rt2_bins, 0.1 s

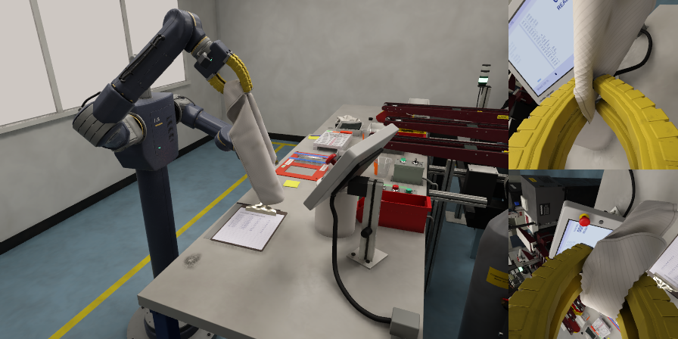R 652 -421 1487, 68 15 -72, -72 -6 -69, 1. L 665 -172 1183, 91 -32 -24, -41 -73 -55, 1. Camera 973 -1339 1661, -29 88 -38, 95 31 -3

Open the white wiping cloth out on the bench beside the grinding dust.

0 127 115 116 139 131 119 255 130 129 130 142 133 125 253
